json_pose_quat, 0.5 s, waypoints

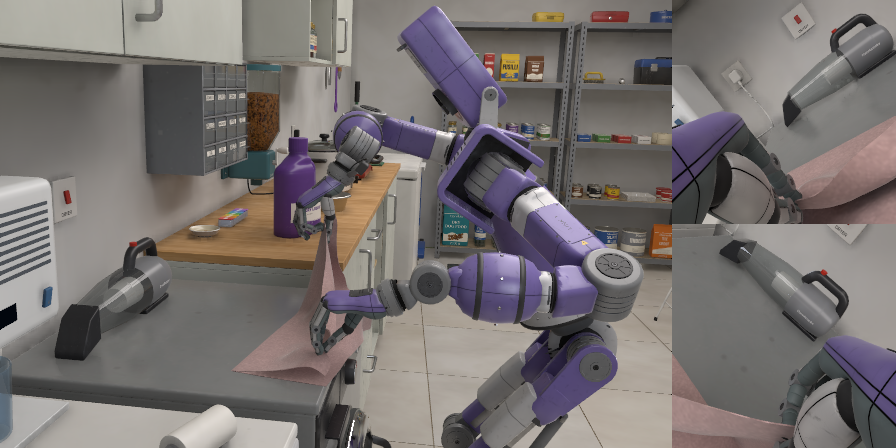R 441 115 162, -7 -1 -100, 98 21 -7, 0, tips 11 26 126, 20 36 96, 6 36 93, -13 68 122. L 367 441 50, 45 3 -89, -89 -6 -45, 0, tips 16 -39 125, 22 -52 126, 3 -47 126, -13 -47 122. Camera 176 1543 502, 15 -97 -21, -99 -16 2
{"right": {"position": [0.441, 0.115, 0.162], "rotation": [0.023, -0.628, -0.778, 0.026], "gripper": 0.000, "thumb": [0.011, 0.026, 0.126], "index": [0.020, 0.036, 0.096], "middle": [0.006, 0.036, 0.093], "ring": [-0.013, 0.068, 0.122]}, "left": {"position": [0.367, 0.441, 0.050], "rotation": [0.170, -0.712, 0.663, -0.159], "gripper": 0.000, "thumb": [0.016, -0.039, 0.125], "index": [0.022, -0.052, 0.126], "middle": [0.003, -0.047, 0.126], "ring": [-0.013, -0.047, 0.122]}}

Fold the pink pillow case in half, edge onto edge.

{"right": {"position": [0.457, 0.103, 0.160], "thumb": [0.012, 0.040, 0.124], "index": [0.019, 0.031, 0.088], "middle": [0.006, 0.034, 0.089], "ring": [-0.013, 0.067, 0.121]}, "left": {"position": [0.407, 0.447, 0.110], "rotation": [0.128, -0.727, 0.664, -0.118], "thumb": [0.021, -0.084, 0.098], "index": [0.018, -0.024, 0.111], "middle": [0.006, -0.033, 0.117]}}
